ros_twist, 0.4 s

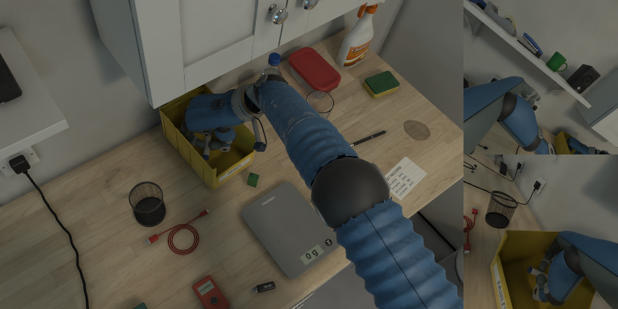R 908 -369 13, 7 -2 -100, 73 68 4, 0, tips 30 54 176, 33 89 179, 11 70 111, -18 65 98. L 658 211 383, 30 -90 -31, -95 -31 0, 154, tips 26 17 196, 37 -167 199, 7 -168 200, -22 -169 194. Camera 364 -16 1052, 39 -33 -86, -57 -82 5

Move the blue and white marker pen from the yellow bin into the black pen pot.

right_twist: {linear: {x: -0.003, y: 0.001, z: 0.053}, angular: {x: 0.13, y: -0.02, z: 0.05}}
right_gripper: {position: 0.000}
right_thumb: {thumb_x: 0.000, thumb_y: 0.000, thumb_z: 0.000}
right_index: {index_x: 0.000, index_y: 0.000, index_z: 0.000}
right_middle: {middle_x: 0.000, middle_y: 0.001, middle_z: -0.016}
right_ring: {ring_x: 0.000, ring_y: 0.005, ring_z: -0.014}
left_twist: {linear: {x: 0.000, y: 0.000, z: 0.000}, angular: {x: 0.00, y: 0.00, z: 0.00}}
left_gripper: {position: 0.154}
left_thumb: {thumb_x: 0.000, thumb_y: 0.000, thumb_z: 0.000}
left_index: {index_x: 0.000, index_y: 0.000, index_z: 0.000}
left_middle: {middle_x: 0.000, middle_y: 0.000, middle_z: 0.000}
left_ring: {ring_x: 0.000, ring_y: 0.000, ring_z: 0.000}
